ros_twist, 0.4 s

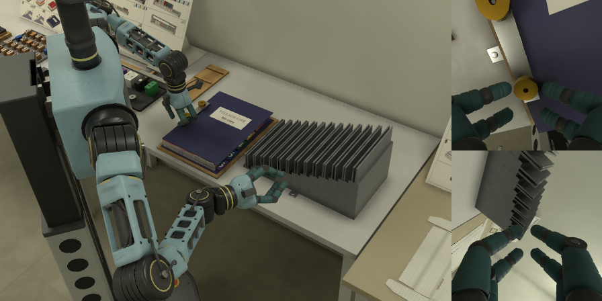R 443 -181 170, 96 23 -14, -5 65 76, 9, tips 19 -13 131, 19 13 131, -19 13 131, -19 -13 131. L 280 284 49, -1 0 -100, 31 -95 0, 32, tips 19 24 109, 19 -24 109, -19 -24 109, -19 24 109. Base. Camera 105 -1153 1211, 16 72 -67, 96 -27 -7

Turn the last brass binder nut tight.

right_twist: {linear: {x: 0.000, y: 0.000, z: 0.000}, angular: {x: 0.00, y: 0.00, z: 0.00}}
right_gripper: {position: 0.009}
right_thumb: {thumb_x: 0.000, thumb_y: 0.000, thumb_z: 0.000}
right_index: {index_x: 0.000, index_y: 0.000, index_z: 0.000}
right_middle: {middle_x: 0.000, middle_y: 0.000, middle_z: 0.000}
right_ring: {ring_x: 0.000, ring_y: 0.000, ring_z: 0.000}
left_twist: {linear: {x: 0.003, y: -0.007, z: -0.001}, angular: {x: 0.01, y: 0.00, z: 0.42}}
left_gripper: {position: 0.028}
left_thumb: {thumb_x: 0.000, thumb_y: -0.007, thumb_z: 0.000}
left_index: {index_x: 0.000, index_y: 0.007, index_z: 0.000}
left_middle: {middle_x: 0.000, middle_y: 0.006, middle_z: 0.000}
left_ring: {ring_x: 0.000, ring_y: -0.007, ring_z: 0.000}
cmd_vel: {linear: {x: 0.000, y: 0.000}, angular: {z: 0.000}}
